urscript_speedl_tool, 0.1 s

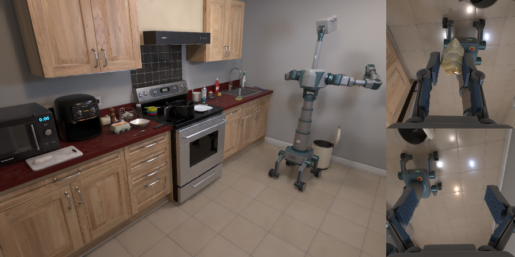R 1929 488 2539, 0 100 0, 65 0 -76, 96. L 1539 600 2892, -1 100 0, 65 1 -76, 32. Base. Camera 1649, 0 36 93, 100 0 0

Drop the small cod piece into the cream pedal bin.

speedl(in_tool([0.000, 0.000, 0.000, 0.00, 0.00, 0.00]), a=5) # right
rq_move(0) # right
speedl(in_tool([0.000, 0.000, 0.000, 0.00, 0.00, 0.00]), a=5) # left
rq_move(172) # left
set_base([0.090, -0.061, -0.22])
